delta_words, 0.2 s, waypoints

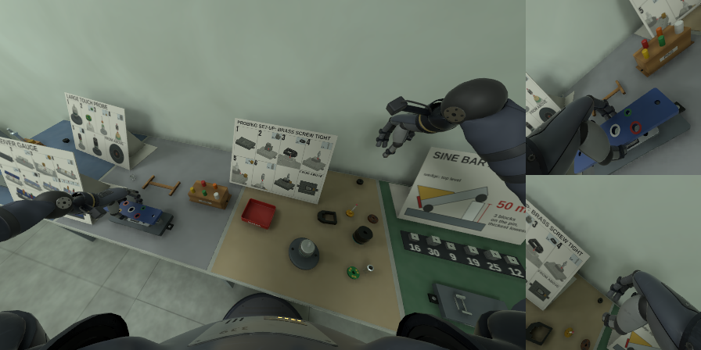R 360 344 393, 0 100 0, 18 0 98, 29, tips 15 25 125, 24 69 126, 7 69 125, -10 40 66, -21 39 59. L -498 593 329, 0 100 -1, -27 -1 -96, 52, tips 15 -13 124, 23 -80 125, 6 -80 125, -10 -42 56, -22 -42 51. Base. Head 0 50. Camera 677, 0 77 64, 100 0 0

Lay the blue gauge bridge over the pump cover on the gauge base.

R right 0t500500500m500500500r500500500l500500500 L right 1 down 2 tipaway 0 close 15t502465491i498518497m499518495r500500501l500500500 B500500500
